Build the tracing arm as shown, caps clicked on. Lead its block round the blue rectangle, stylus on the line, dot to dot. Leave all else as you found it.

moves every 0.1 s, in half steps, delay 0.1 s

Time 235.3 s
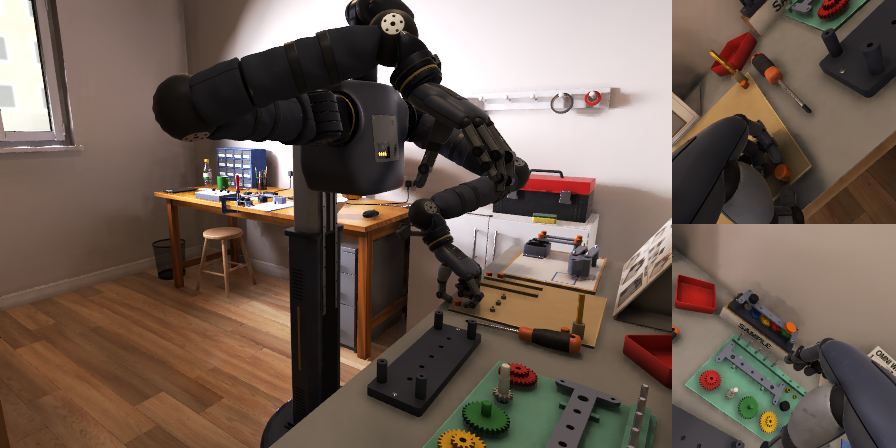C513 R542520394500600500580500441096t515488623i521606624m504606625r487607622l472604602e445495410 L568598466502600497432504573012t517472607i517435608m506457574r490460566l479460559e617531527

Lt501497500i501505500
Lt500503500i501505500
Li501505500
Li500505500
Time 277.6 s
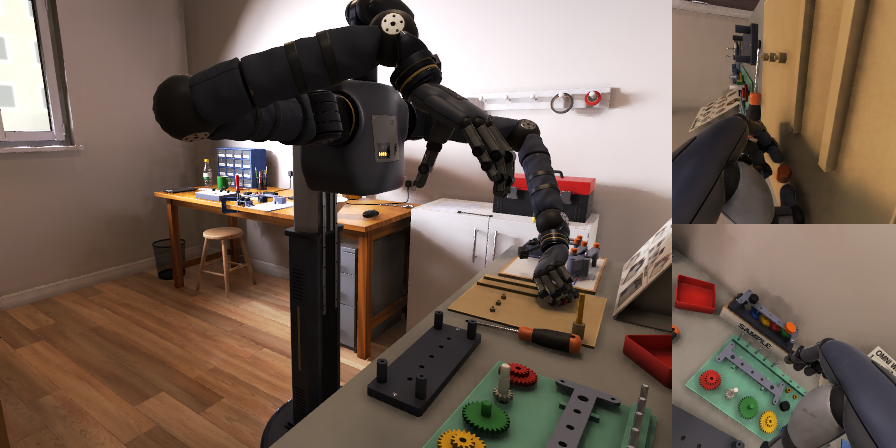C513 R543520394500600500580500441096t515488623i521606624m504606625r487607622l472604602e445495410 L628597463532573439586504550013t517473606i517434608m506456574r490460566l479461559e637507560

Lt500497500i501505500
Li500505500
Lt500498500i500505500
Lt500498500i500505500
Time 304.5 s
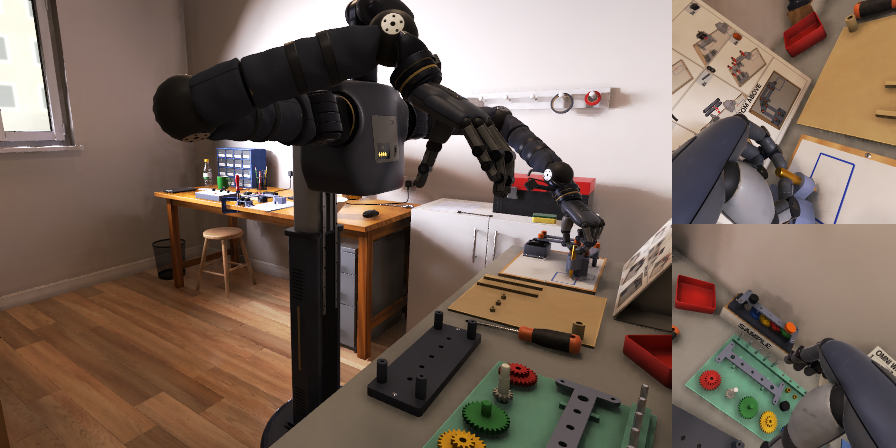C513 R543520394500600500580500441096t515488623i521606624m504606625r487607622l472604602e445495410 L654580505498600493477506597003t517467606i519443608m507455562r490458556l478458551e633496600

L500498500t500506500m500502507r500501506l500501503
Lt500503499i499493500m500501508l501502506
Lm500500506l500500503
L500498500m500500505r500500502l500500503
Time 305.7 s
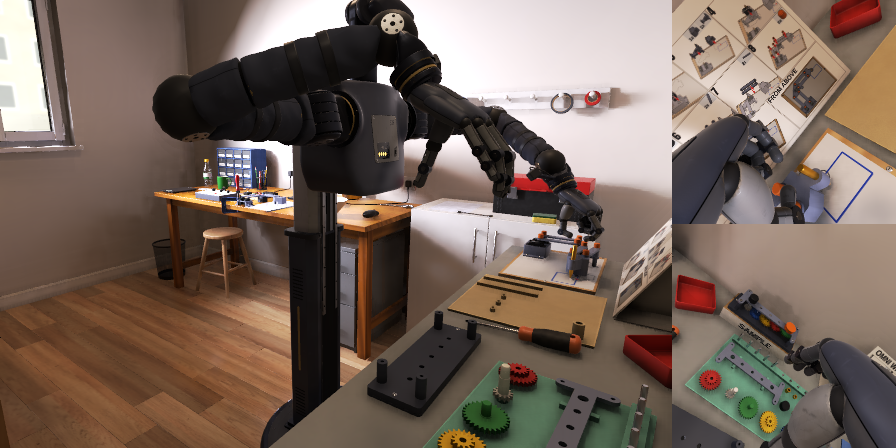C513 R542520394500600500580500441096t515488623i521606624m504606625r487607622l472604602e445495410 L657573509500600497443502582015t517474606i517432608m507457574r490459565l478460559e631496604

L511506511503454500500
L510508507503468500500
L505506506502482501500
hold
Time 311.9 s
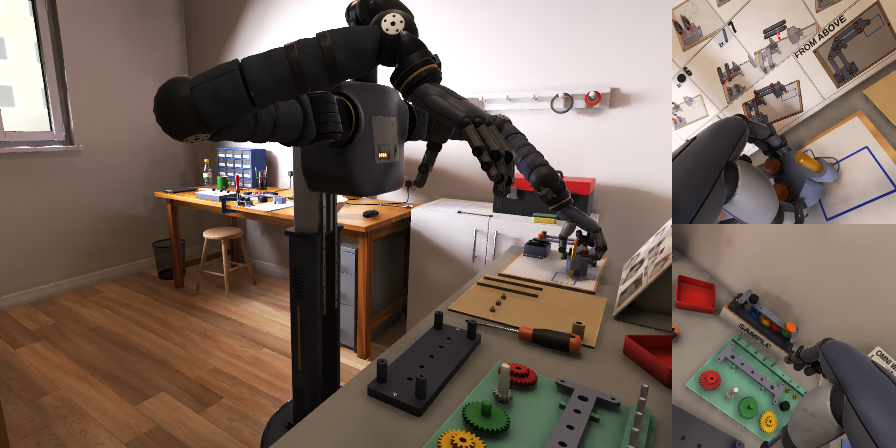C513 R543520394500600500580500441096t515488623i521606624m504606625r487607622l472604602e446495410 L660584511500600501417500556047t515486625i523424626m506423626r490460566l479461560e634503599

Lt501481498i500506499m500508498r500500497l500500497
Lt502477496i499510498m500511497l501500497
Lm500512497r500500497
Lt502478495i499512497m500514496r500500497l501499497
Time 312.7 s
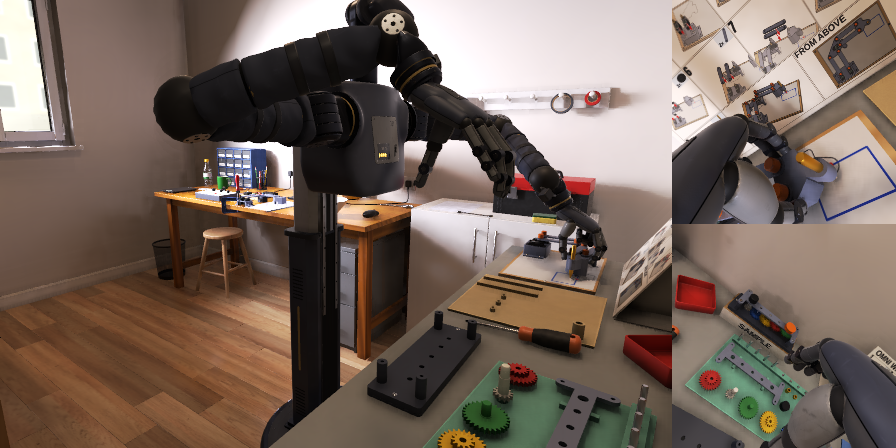C513 R543520394500600500580500441096t515488623i521606624m504606625r487607622l472604602e446495410 L660584511500600501417500556044t515484624i524425625m507424625r490460560l479460554e634503599

Lt502477496m499512497r500499497l500500498
L505498494
L510498490
L516500489r500499499l500499499
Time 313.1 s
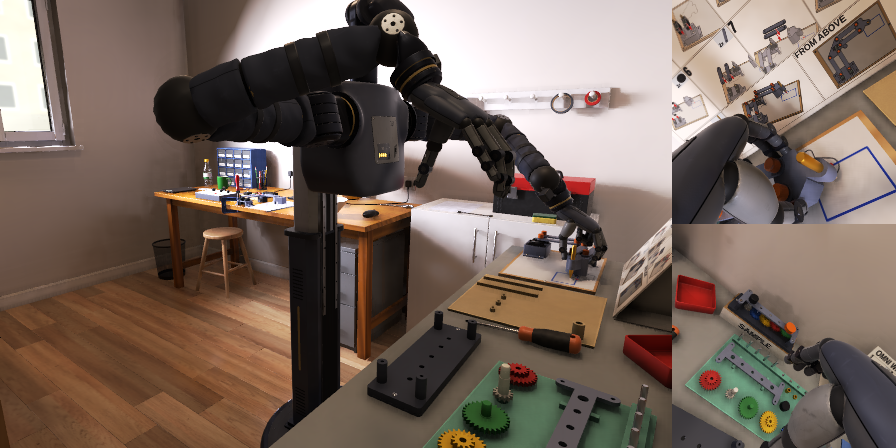C513 R543520394500600500580500441096t515488623i521606624m504606625r487607622l472604602e446495410 L661584511500600500417500556044t515484624i524425625m506425625r490459557l479460552e634503598

L516500489
L509500495
Lr500499499l500499499
hold
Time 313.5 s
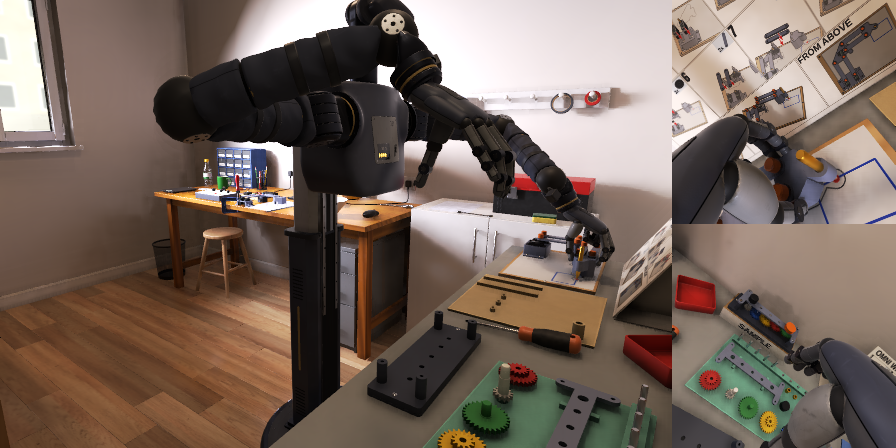C513 R543520394500600500580500441096t515488623i521606624m504606625r487607622l472604602e446495410 L664584509500600501417500556044t516484624i524425625m506425625r490458557l478459551e634503596

hold
L500500500
L496500495e502494494
L488500486e504498485
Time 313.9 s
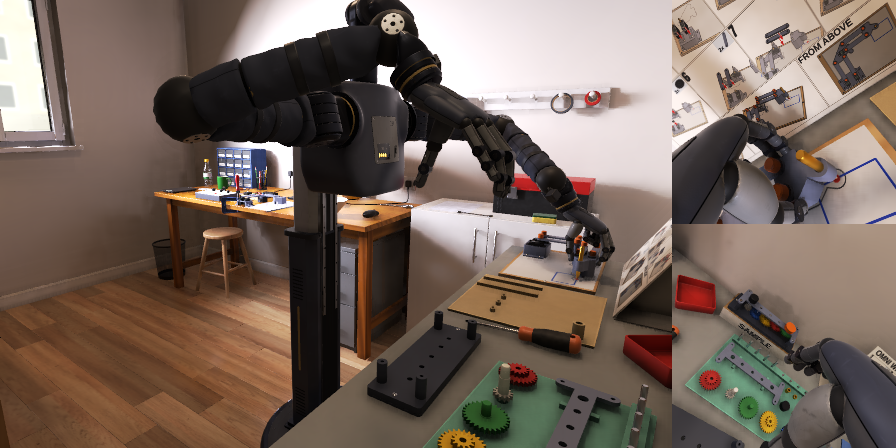C513 R543520394500600500580500441096t515488623i521606624m504606625r487607622l472604602e445495410 L664584509500600501417500556044t516484624i524425625m506425625r490458556l478458551e634503596

L483502479e505504481
L483502477e506502479
L480500477
L480500477
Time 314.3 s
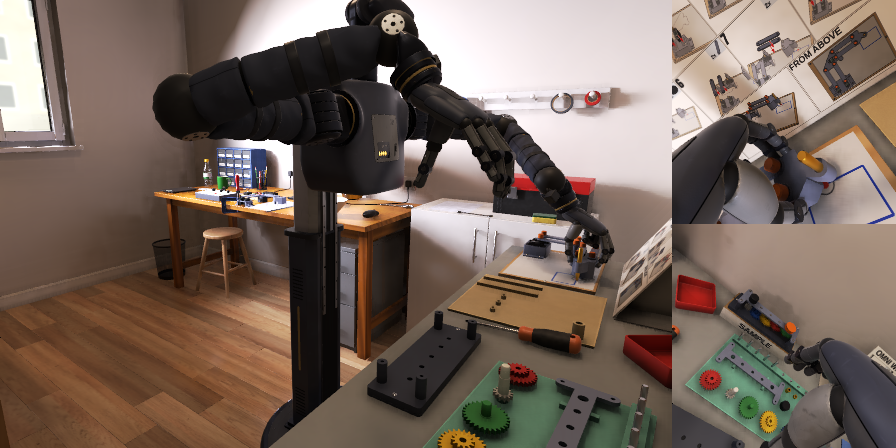C513 R542520394500600500580500441096t515488623i521606624m504606625r487607622l472604602e445495410 L660584505500600500417500556044t515484624i524425625m506425625r490458556l478458551e636503591

L483502477
L481502478
L482502484
hold
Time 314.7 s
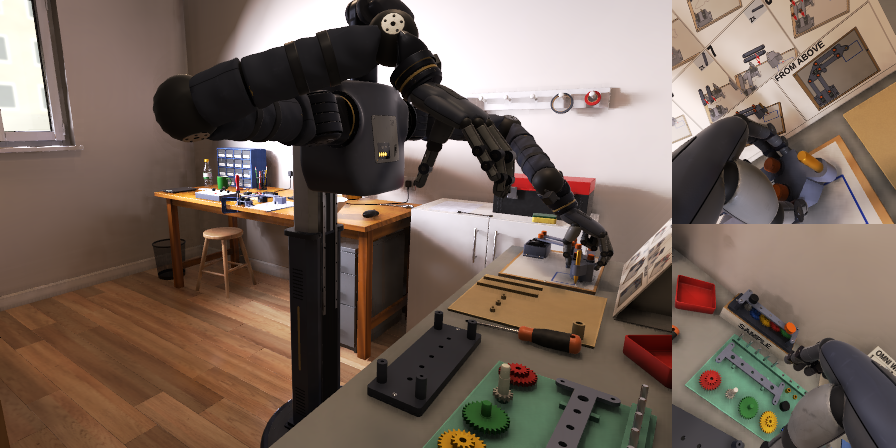C513 R543520394500600500580500441096t515488623i521606624m504606625r487607622l472604602e445495410 L657584500500600500417500556044t515484624i524425625m506425625r490458556l478458551e636504588

hold
L500502500
hold
L495500504
L487500510
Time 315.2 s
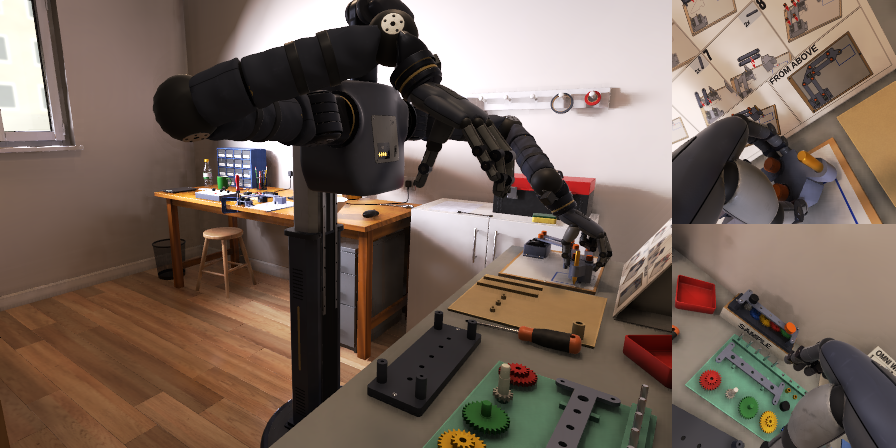C513 R543520394500600500580500441096t515488623i521606624m504606625r487607622l472604602e445495410 L655584499500600500417500556044t515484624i524425625m506425625r490458556l478458551e637504587

L481500518
L477498520
L477500520
L479500517
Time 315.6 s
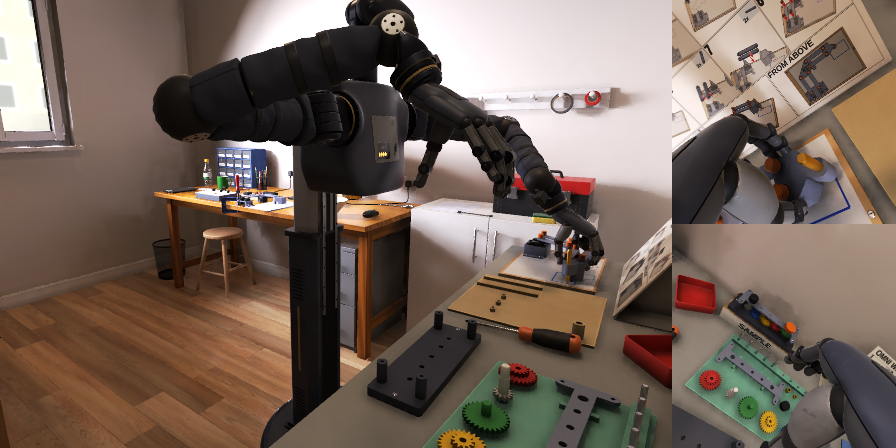C513 R542520394500600500580500441096t515488623i521606624m504606625r487607622l472604602e445495410 L651584502500600501417500556044t516484624i524425625m506425625r490458556l478458551e636504590

L478500516e497494513
L477498517
L481496515
hold
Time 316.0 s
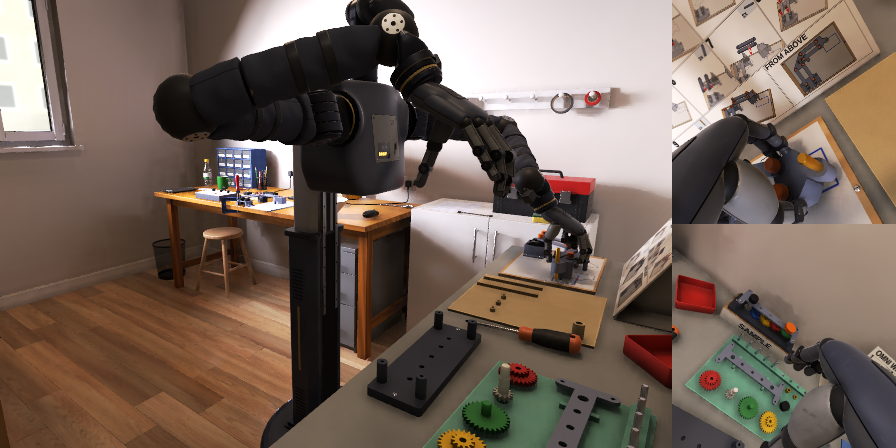C513 R543520394500600500580500441096t515488623i521606624m504606625r487607622l472604602e445495410 L646584507500600501417500556044t516484624i524425625m506425625r490458556l478458551e635504595

L499498502
hold
hold
L507500510
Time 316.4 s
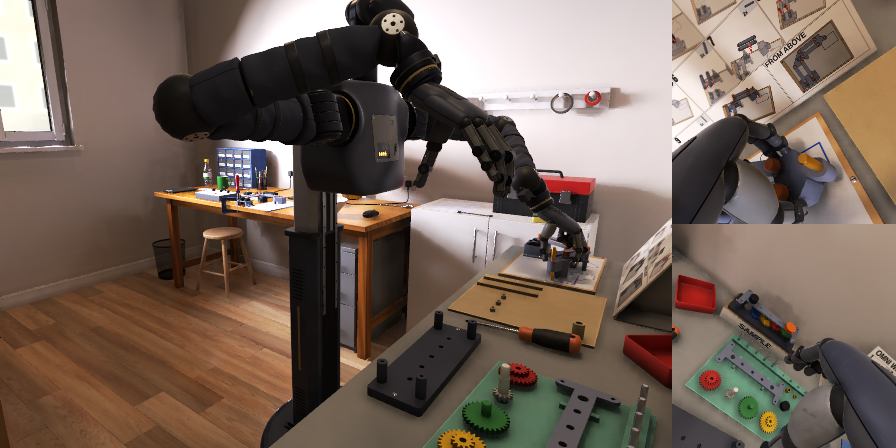C513 R543520394500600500580500441096t515488623i521606624m504606625r487607622l472604602e445495410 L645584507500600501417500556044t516484624i524425625m506425625r490458556l478458551e635504595

L514500518
L517500523
L518500526
L519502527t500477495r499499500
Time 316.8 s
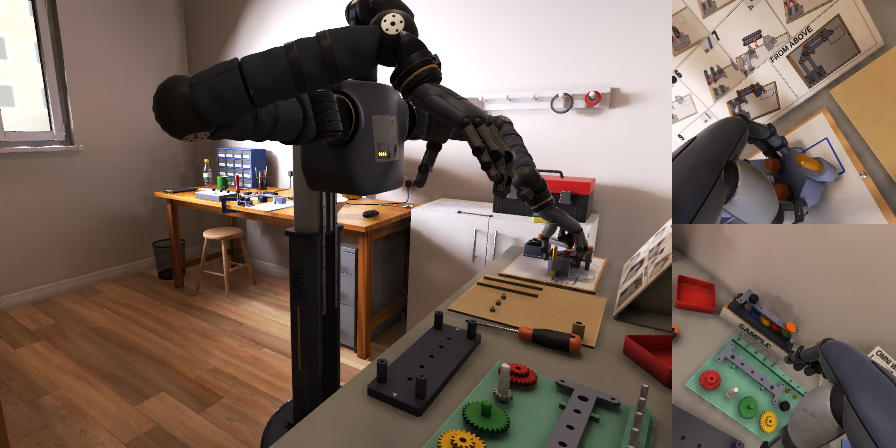C513 R543520394500600500580500441096t515488623i521606624m504606625r487607622l472604602e445495410 L648584510500600501417500556044t516484624i524425625m506425625r490458556l478458551e634503598

L518502526
L518500526t500478495i498512498m500512497
L520500526
L522502524
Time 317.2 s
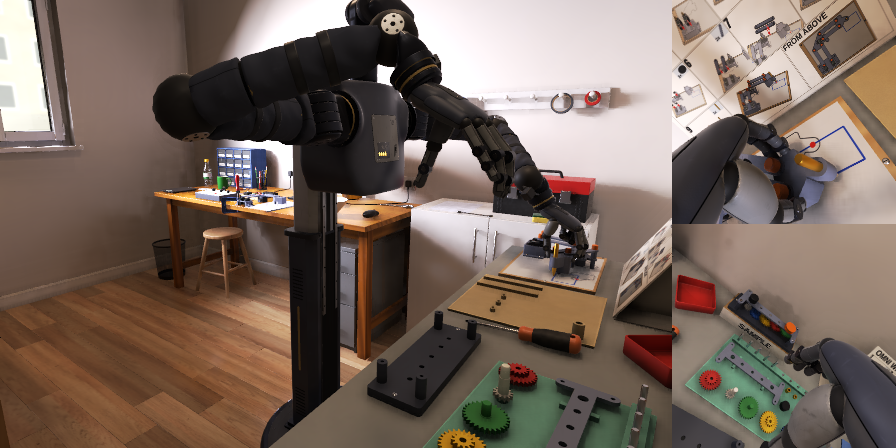C513 R542520394500600500580500441096t515488623i521606624m504606625r487607622l472604602e445495410 L652584516500600501417500556038t515481624i523428625m506427625r489457556l478458551e631503604

L522502524t502478495i500511498m500512497
L520502523
L519500522e493490515
L510500513
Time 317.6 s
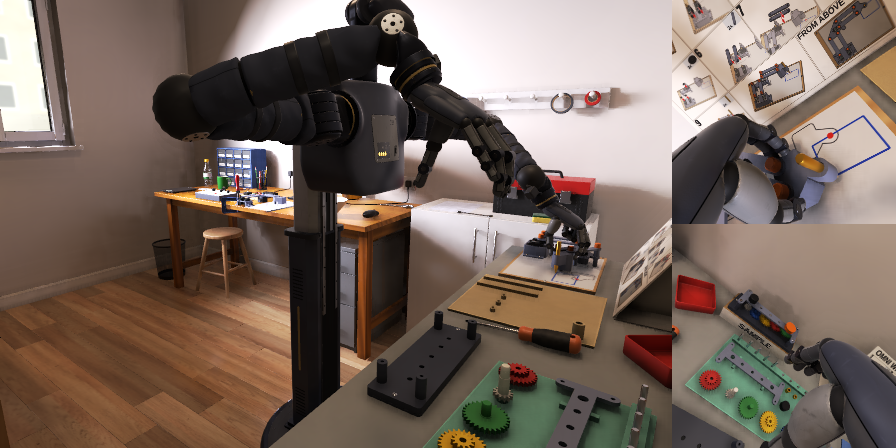C513 R542520394500600500580500441096t515488623i521606624m504606625r487607622l472604602e445494410 L657584522500600500417500556038t515481624i524428625m507427626r489457556l478458551e629501609

hold
L500500500
hold
L501500498
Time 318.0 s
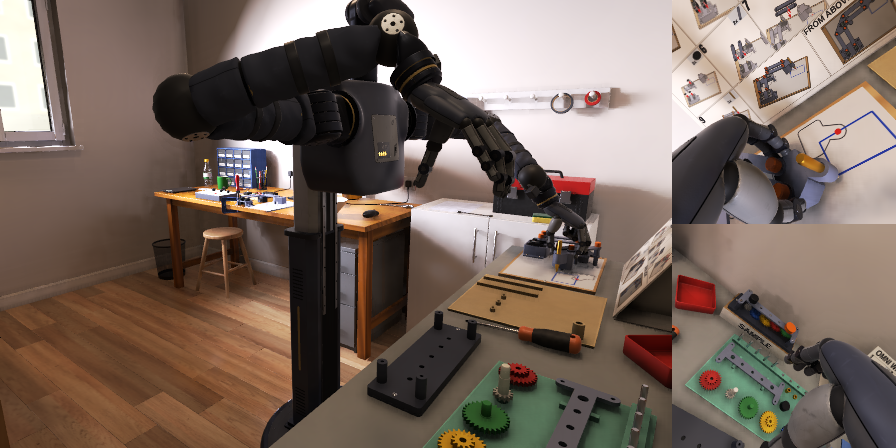C513 R543520394500600500580500441096t515488623i521606624m504606625r487607622l472604602e445494410 L658584523500600500417500556039t515482624i524428625m507427626r489457556l478458551e629501609

L510500493
L518500486
L523502483
L525502481
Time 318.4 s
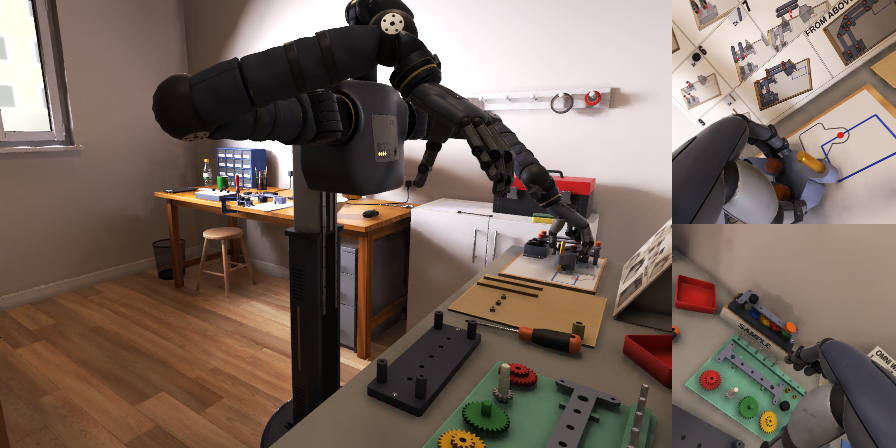C513 R542520394500600500580500441096t515488623i521606624m504606625r487607622l472604602e445494410 L660584521500600500417500556042t515484624i524428626m507427626r489457556l478458551e630501607

L526502482
L526500482
L525500484
L522500484
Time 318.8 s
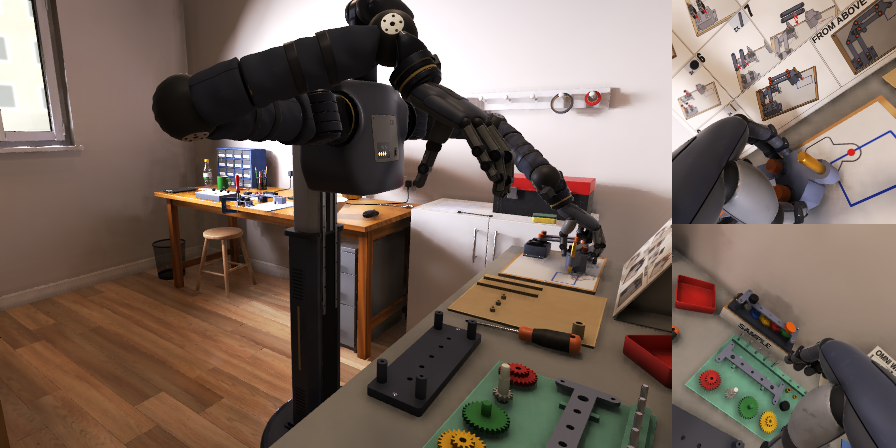C513 R542520394500600500580500441096t515488623i521606624m504606625r487607622l472604602e445494410 L666584517500600501417500556044t515486624i524427626m507427626r489457556l478458551e632501602

L512500491
L504500498498500499500
hold
L500500500t503473494i498511497m499512496
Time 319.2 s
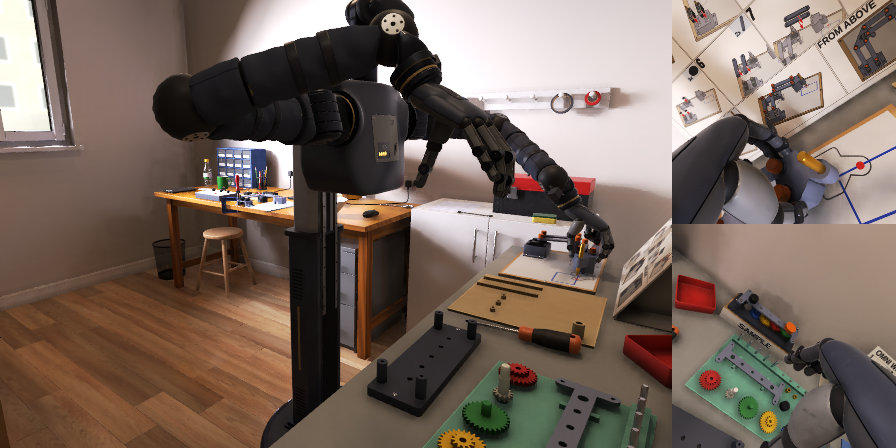C513 R542520394500600500580500441096t515488623i521606624m504606625r487607622l472604602e445494410 L668584516500600500417500556044t515486624i524427626m507426626r489457556l478458551e633502601

hold
L498500499
L493500492
L487500485
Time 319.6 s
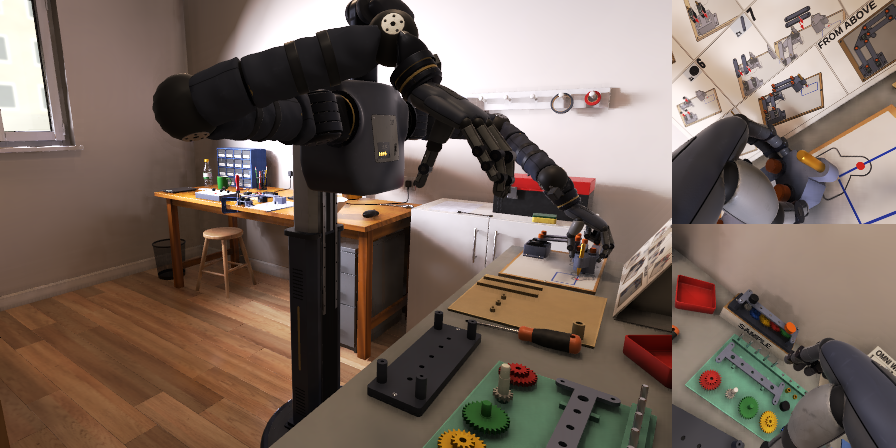C513 R543520394500600500580500441096t515488623i521606624m504606625r487607622l472604602e445494410 L668584516501600500417500556044t516485624i523426625m506426626r489457556l478458551e633502601

L482500481e507494480
L482500481e506498482
L482500481e505502484
L483502482e505502484
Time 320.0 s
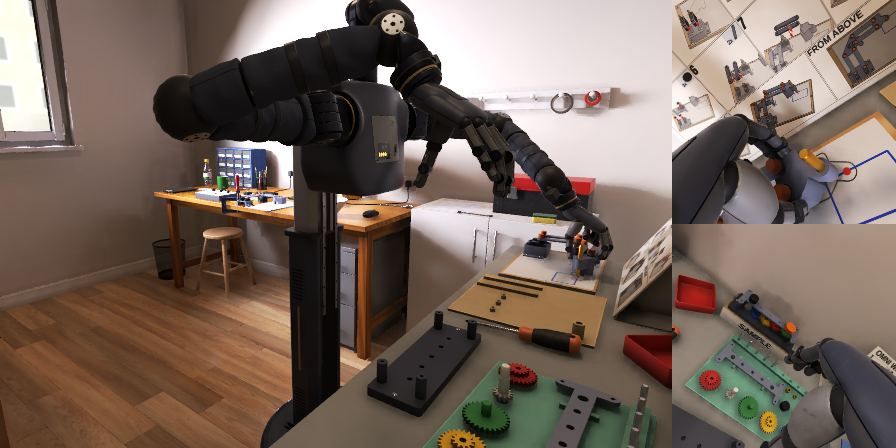C513 R543520394500600500580500441096t515488623i521606624m504606625r487607622l472604602e445495410 L665584512501600500417501556044t516485624i523426625m506426626r489457556l478458551e634501598

L490502490e503504490
hold
hold
hold
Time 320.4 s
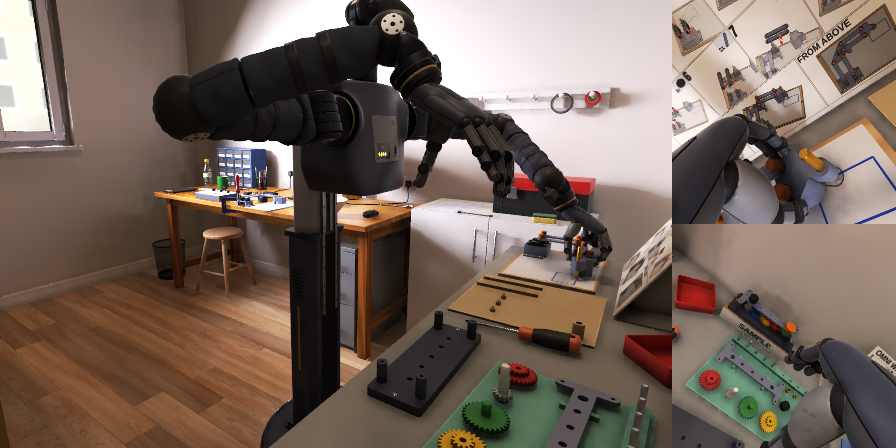C513 R543520394500600500580500441096t515488623i521606624m504606625r487607622l472604602e445495410 L663584509501600500417501556044t516485624i523426625m506426626r489457556l478458551e634502596

L500500500t500486498i499506499m500506498
Lt500501500i500501500m500501500
Lt500502500i500499500m500499500
Lt500503500i500497500m500497500
L498500499t500503500i500496500m500496500
Lt500506500i500492500m500491500r500501502l500501501
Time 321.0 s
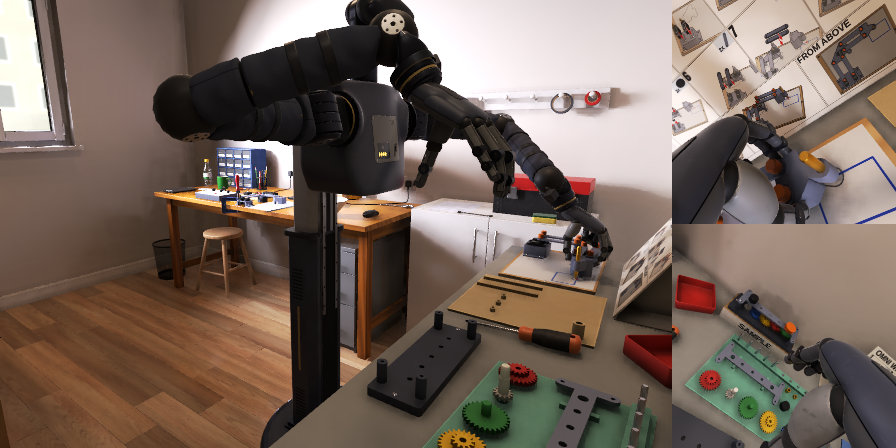C513 R543520394500600500580500441096t515488623i521606624m504606625r487607622l472604602e445495410 L663584509501600500417500556049t516488624i523424625m506424626r489457556l478458551e634502596

L500492497t500505500i500492500m500491500r500500504l501502505
L500480497t499502500r500501504l500501504
L501460498m500498499r501503504l501502504
L498444499r501503504l500501504
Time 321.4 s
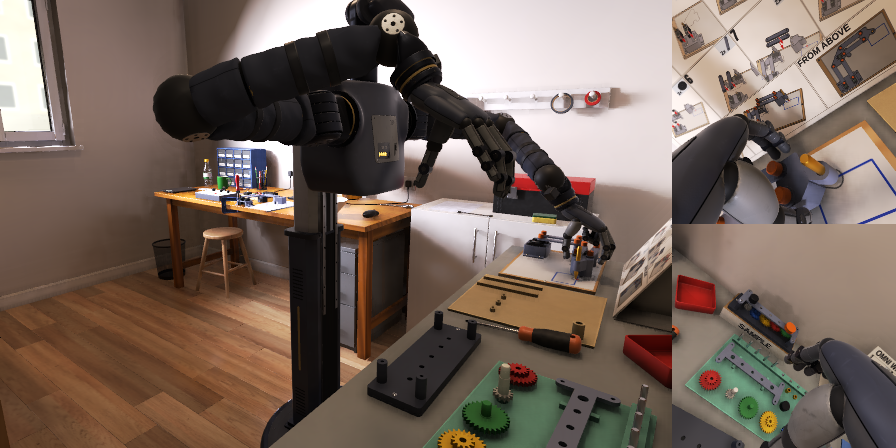C513 R543520394500600500580500441096t515488623i521606624m504606625r487607622l472604602e445495410 L662581509500600500417500556063t515493624i523416625m506414626r489458560l478460554e634500597

L489430504t500499500r500500503l501501504
L483422512r500499504l500500504
L481428515r500500502l500500502e489468524
L482438517r500500502l500500501
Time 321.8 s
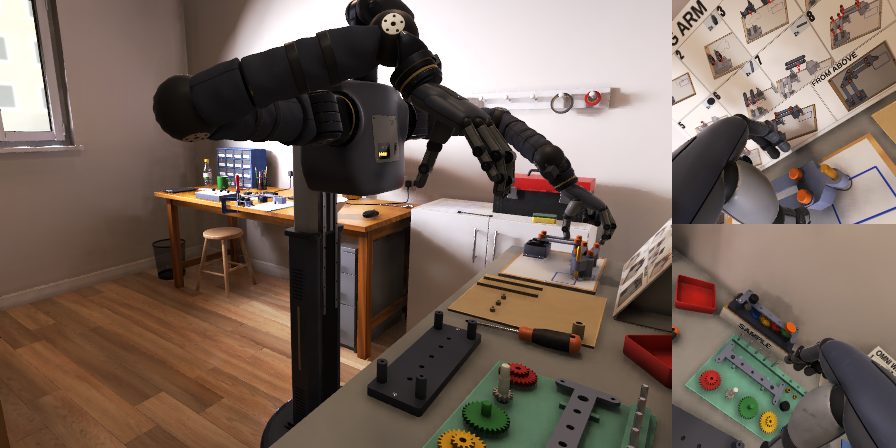C513 R543520394500600500580500441096t515488623i521606624m504606625r487607622l472604602e445495410 L660566510501600500417501556062t515492624i523415625m506415625r490459564l479461559e632494603

L486454515r500501501
L489470511
L494484505
L497494500
